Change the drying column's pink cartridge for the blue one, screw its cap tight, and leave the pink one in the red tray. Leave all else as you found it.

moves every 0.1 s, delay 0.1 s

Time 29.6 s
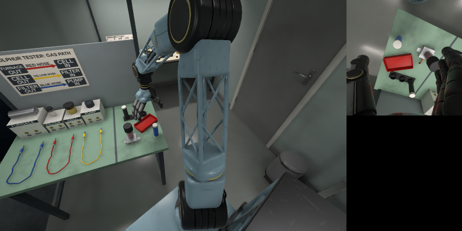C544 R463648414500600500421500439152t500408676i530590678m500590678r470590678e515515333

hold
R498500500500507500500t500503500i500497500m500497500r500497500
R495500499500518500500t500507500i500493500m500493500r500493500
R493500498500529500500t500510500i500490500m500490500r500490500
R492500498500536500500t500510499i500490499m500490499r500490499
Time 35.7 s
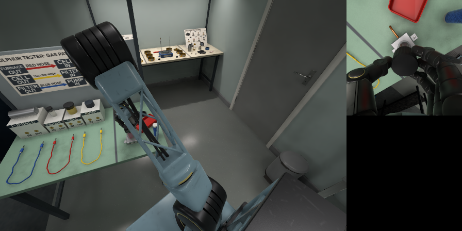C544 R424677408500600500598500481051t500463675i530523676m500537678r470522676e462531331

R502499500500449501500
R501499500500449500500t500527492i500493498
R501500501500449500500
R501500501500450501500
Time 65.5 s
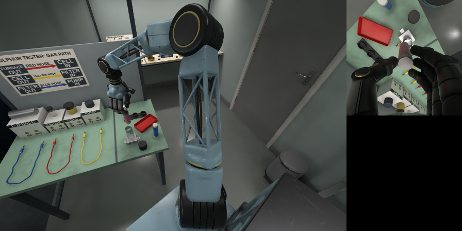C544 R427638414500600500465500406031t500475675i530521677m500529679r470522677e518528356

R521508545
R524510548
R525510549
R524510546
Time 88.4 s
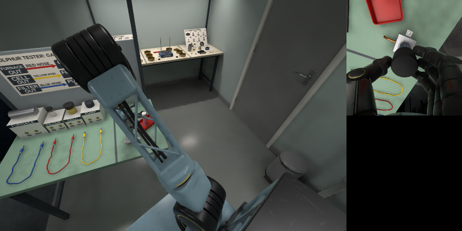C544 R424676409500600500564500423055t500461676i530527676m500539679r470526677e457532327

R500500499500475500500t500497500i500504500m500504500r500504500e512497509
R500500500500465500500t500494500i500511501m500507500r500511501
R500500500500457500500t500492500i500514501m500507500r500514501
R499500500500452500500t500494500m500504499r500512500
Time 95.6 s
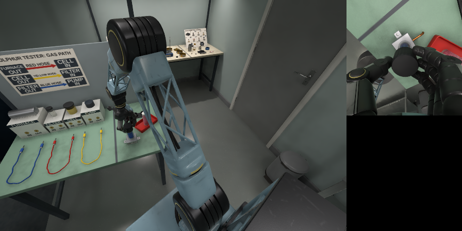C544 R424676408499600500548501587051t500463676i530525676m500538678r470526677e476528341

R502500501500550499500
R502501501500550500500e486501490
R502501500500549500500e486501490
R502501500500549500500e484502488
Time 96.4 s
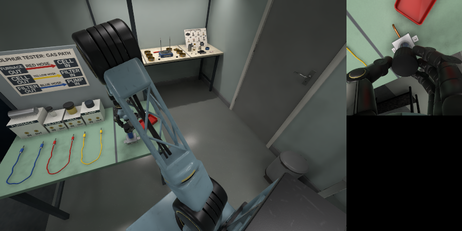C544 R424676408500600500591500459051t500463676i530525676m500538678r470526677e462530330

R502501499499538500500
R502501499499527500500e486505490
R502501499500514499500e490503492
R501501498e496501496
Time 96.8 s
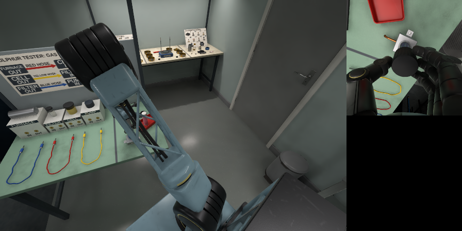C544 R424676409499600500560500420051t500463676i530525676m500538678r470526677e456532326

Re499500499
hold
Rt500509498m500491499
R501500498500498500500t500502500m500498500r500499500
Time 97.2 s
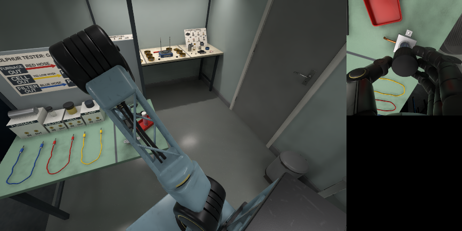C544 R424676409500600500558500419051t500463676i530525676m500538678r470526677e456532326

R501500498500497500500t500499500i500501500m500501500r500501500
R501501498500495500500
R501501499499493500500t500500499i500502500m500501500r500502500
R500501499499489500500t500500499i500502500m500501500r500502500
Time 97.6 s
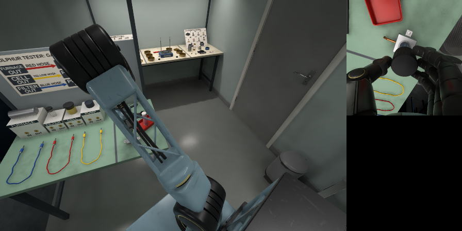C544 R424676408500600500562500422055t500461676i530525676m500539679r470527677e457532327

R500501499500482500500t500497500i500504500m500504500r500504500
R500500499500471500500t500493500i500511501m500507500r500511501
R501500500500461500500t500491500i500515501r500514501
R501499501500455500500t500494500
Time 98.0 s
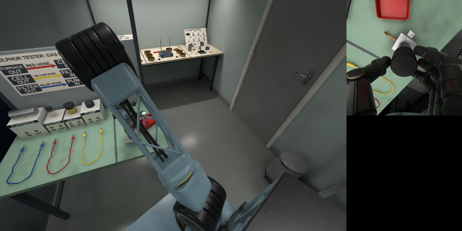C544 R424677408500600500585500447064t500456676i530533677m500544679r470534677e460531330

R500499501500453500500t500498501i500508501m500500499r500507501
R500499500500453500500t500501500
R500500500500452500500t500502500m500498499
R500500500500452501500m500499500
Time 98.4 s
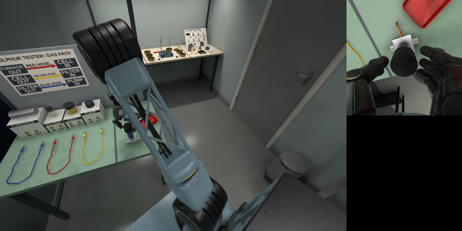C544 R424676408501600500599499514068t500453676i530543678m500545678r470543678e467529334

R500500500499452501500
R501500500499452500500
R500500500500453500500
R500499500500453500500
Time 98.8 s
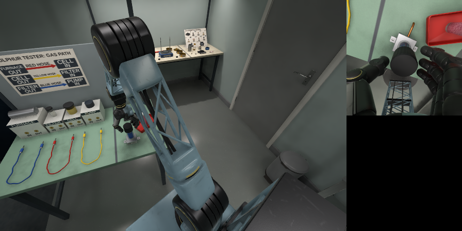C544 R424677408500600500564500576067t500454676i530543678m500544678r470543678e474529340

R501499500500452500500e519500514
R500500500500452501500
R500500500499452501500
R500500500500452500500
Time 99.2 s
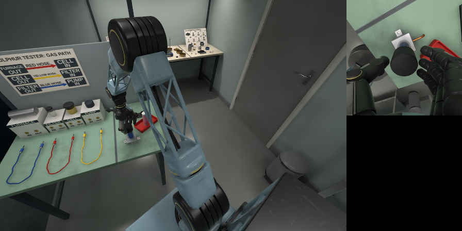C544 R424676409500600500498500600067t500454676i530543678m500544678r470543678e481529345

R500501500500453500500
R500500500500453500500
R500500500500452500500
R500500500500452500500
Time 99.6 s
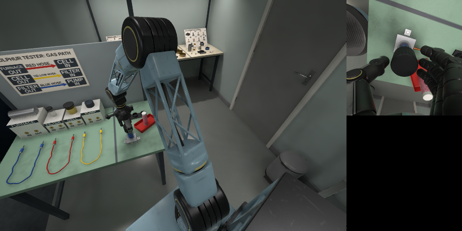C544 R424676409500600501433500574067t500454676i530543678m500544678r470543678e488530350

R500500500499452500500
R501500500499452500500
R501500500500453500500e518506516
R500500500500453500500
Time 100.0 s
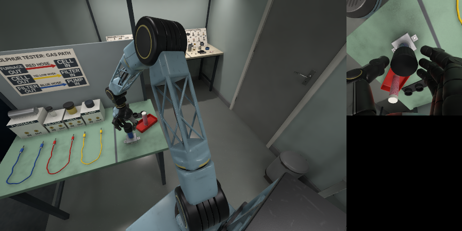C544 R424676409500600500401500511067t500454676i530543678m500544678r470543678e495532356

R500500500500452500500
R500501500500452500500
R500500500500453500500
R500500500500453500500
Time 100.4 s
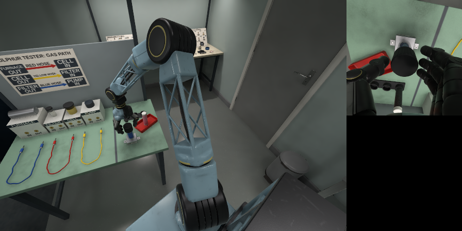C544 R424676409500600500418500443067t500454676i530543678m500544678r470543678e502535363

R500500500500452500500
R500499499500452500500
R500500499499452500500e520514518
R500500500499452500500e521516519
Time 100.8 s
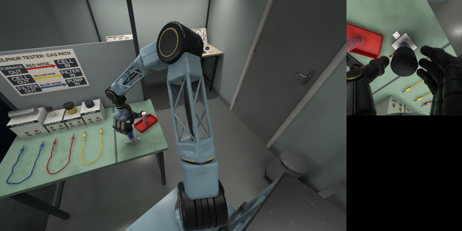C544 R424676408500600500476500403067t500454676i530543678m500544678r470543678e509540369

R501501501500453500500
R500500500500453501500
R499500500500454500500
R500500500500461500500
